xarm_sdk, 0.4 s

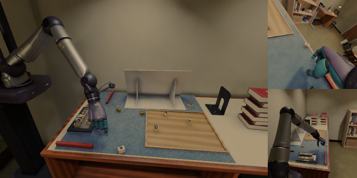R 627 -185 82, 3 8 -100, 48 -87 -5, 27, tips 15 18 124, 15 76 125, 7 43 74, -10 40 66, -21 39 59. Base. Camera 825 -684 544, -9 89 -44, 100 10 -1
arm.set_servo_cartesian([627.2, -184.9, 81.9, -177.1, -3.9, 28.7])
arm.set_gripper_position(239)
arm.move_thumb(15.3, 17.7, 124.4)
arm.move_index(15.0, 75.7, 125.3)
arm.move_middle(6.6, 43.5, 73.9)
arm.move_ring(-9.7, 39.8, 65.7)
arm.move_little(-21.1, 38.8, 59.5)
base.move(0.0, 0.0, 0.0)

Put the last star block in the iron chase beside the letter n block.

arm.set_servo_cartesian([674.7, -220.1, 82.2, -178.5, -2.2, 73.4])
arm.set_gripper_position(238)
arm.move_thumb(15.4, 17.8, 124.4)
arm.move_index(15.0, 76.0, 125.5)
arm.move_middle(6.7, 43.5, 74.0)
arm.move_ring(-9.8, 39.9, 65.9)
arm.move_little(-20.8, 38.9, 59.1)
base.move(0.0, -0.1, 0.0)
